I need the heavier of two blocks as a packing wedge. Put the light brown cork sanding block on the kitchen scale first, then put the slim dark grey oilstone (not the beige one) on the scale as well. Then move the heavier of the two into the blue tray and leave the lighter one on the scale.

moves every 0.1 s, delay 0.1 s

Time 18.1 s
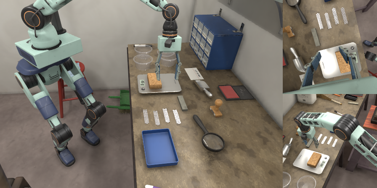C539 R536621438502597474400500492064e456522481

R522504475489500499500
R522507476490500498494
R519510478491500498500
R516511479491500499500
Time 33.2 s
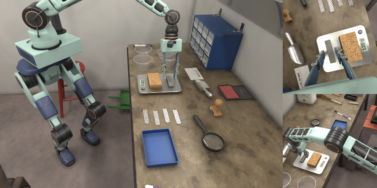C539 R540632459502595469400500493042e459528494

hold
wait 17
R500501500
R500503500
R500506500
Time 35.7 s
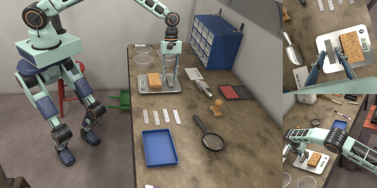C539 R540636459502595469400500493042e460530494

R500504500
R500502500
hold
R500500500500500500460
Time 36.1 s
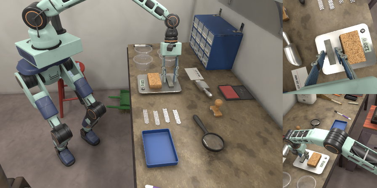C539 R540637459502595469400500493042e460531494

R500500500500500500460
R500500500500500500460
R500500500500500500467
hold
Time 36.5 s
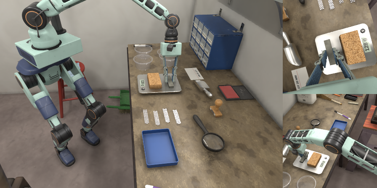C539 R540637459502595469400500493025e460531494

hold
hold
hold
R500499500
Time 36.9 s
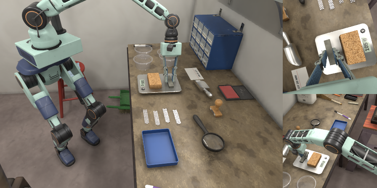C539 R540637459502595469400500493024e460531494

R500497500
R500495500
R500493500
R500489501
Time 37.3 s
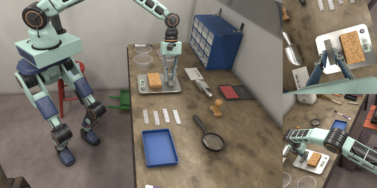C539 R540635459502595469400500493024e460530494

R500486500
R499484496
R497484490
R496486483
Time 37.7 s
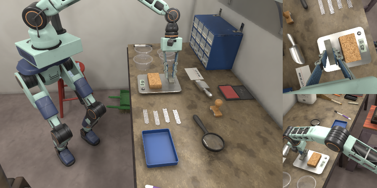C539 R539628457503595469400500493024e458526493

R495491476
R494496470
R494498469
R493499465
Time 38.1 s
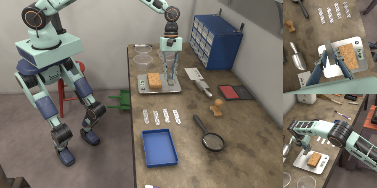C539 R537626445502595469400500493024e457524487

R492499462499499500500
R490499459
R490499458
R491499456
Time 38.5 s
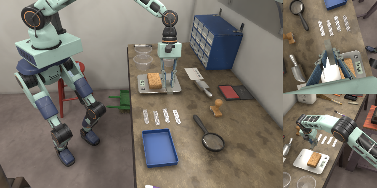C539 R533626428503595469400500492024e456523479

R492499454
R492499454500499500500
R491500454
R491500455
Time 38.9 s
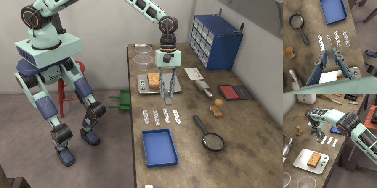C539 R529626408502595469400500491024e455525467

R490500455
R489500455
R490500456499499499500
R492499458
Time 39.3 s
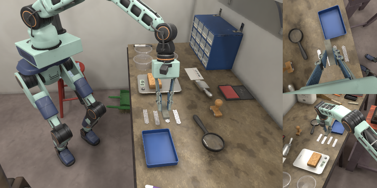C539 R524625388503595469400500490024e453529456

R492500458
R493500460
R492501462
R492502465
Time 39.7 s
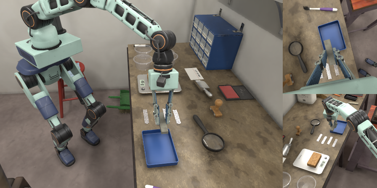C539 R521626371503595469400500490024e451537445

R492504467
R494510473500499500500
R497516480
R498520488
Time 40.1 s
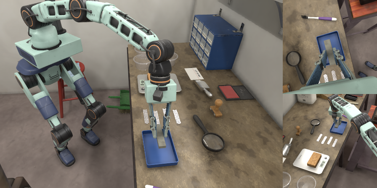C539 R518630359503595469401500489024e449549436

R499520495
R500517499
R501515500
R501511501
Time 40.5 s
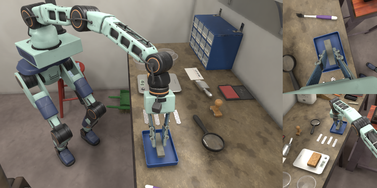C539 R518638358503595469401500489024e450554435

R500508500
R500505499
R500503500
R500502500
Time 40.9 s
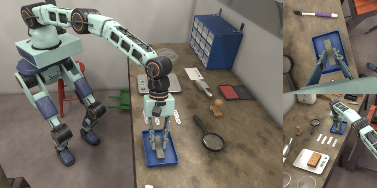C539 R518641358504595469401500489024e450556435

hold
hold
R500500500500500500522
hold
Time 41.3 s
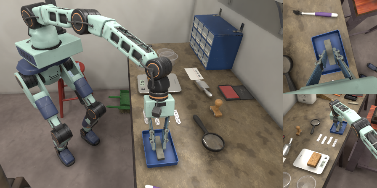C539 R518641358504595469401500489026e450556435

hold
hold
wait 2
R500499500
R500497500
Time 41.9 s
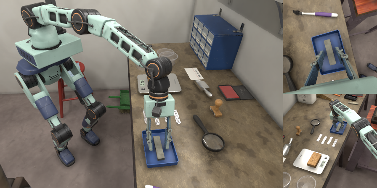C539 R518641358504595469401500489046e450556435

R500494500
R500489500
R500484500
R501479500
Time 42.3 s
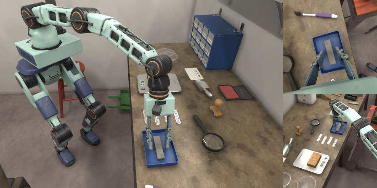C539 R518637358504595469401500489046e450553435

R499476500
R498472501
R493471505500500500540
R487473510500500500540
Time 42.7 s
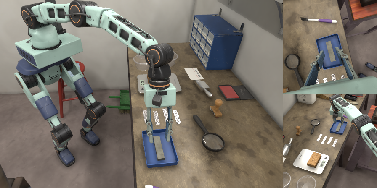C539 R517626358504595469401500489046e449544437

R480476514500500500540
R475481517500500501535
R474486520
R474490520
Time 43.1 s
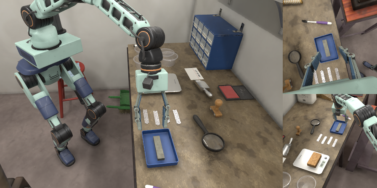C539 R509617364504595468401500489088e444522445

R475492518501501500500
R478494515
R482495512
R486496510
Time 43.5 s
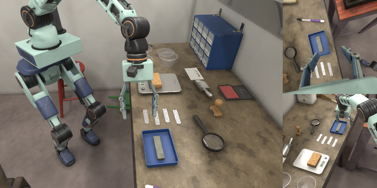C539 R498613372504595468401501490090e438510451

R490497507
R494499504
hold
R499500500
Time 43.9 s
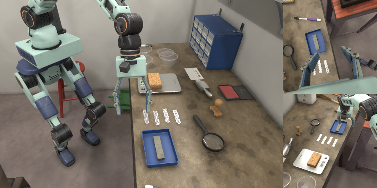C539 R495612375504595469401501490090e436508453

R500500500
hold
hold
hold
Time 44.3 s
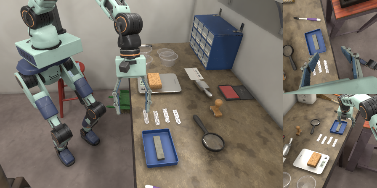C539 R495612375504595469401500490090e436508453

hold
hold
hold
hold
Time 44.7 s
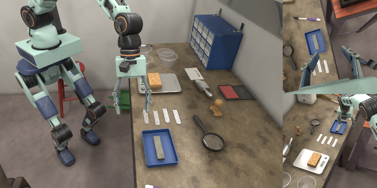C539 R495612375504595469401500490090e436508453

done
